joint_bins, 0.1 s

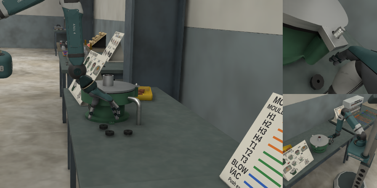R joints 16 50 126 -33 0, 508 -109 57, 0 0 -100, 96 -27 0, 96, tips 15 -12 123, 24 106 124, 7 106 125. Torso joints 705. Base. Camera 7 -1385 482, 46 86 -23, 89 -46 4

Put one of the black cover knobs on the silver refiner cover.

128 129 128 128 128 255 128 128 128 128 128 128 128 128 128 128 128 128 128
